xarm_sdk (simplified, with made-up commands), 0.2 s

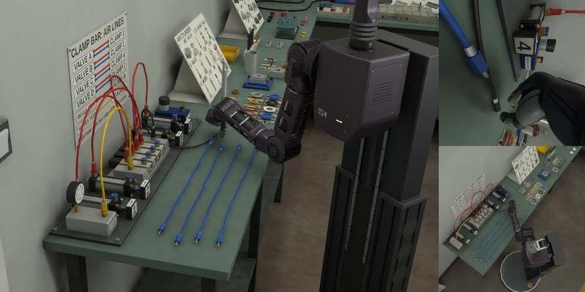R 31 -630 32, -69 -29 -67, 41 -91 -3, 11, tips 12 23 104, 13 56 105, 5 37 62, -8 34 56, -18 33 50. Base. Camera 1131 990 924, -50 -74 -45, -84 55 3
arm.set_servo_cartesian([31.4, -629.7, 31.9, -177.1, 48.0, 26.6])
arm.set_gripper_position(112)
arm.move_thumb(12.4, 22.9, 104.2)
arm.move_index(12.9, 55.8, 105.5)
arm.move_middle(5.1, 36.5, 62.1)
arm.move_ring(-8.0, 33.6, 55.5)
arm.move_little(-17.9, 32.6, 50.1)
base.move(0.0, 0.0, 0.0)

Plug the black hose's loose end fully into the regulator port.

arm.set_servo_cartesian([30.7, -629.7, 16.3, -177.7, 48.1, 25.7])
arm.set_gripper_position(114)
arm.move_thumb(12.5, 23.5, 104.3)
arm.move_index(12.3, 55.2, 105.6)
arm.move_middle(5.1, 36.7, 61.9)
arm.move_ring(-8.0, 33.6, 55.2)
arm.move_little(-17.6, 32.6, 49.5)
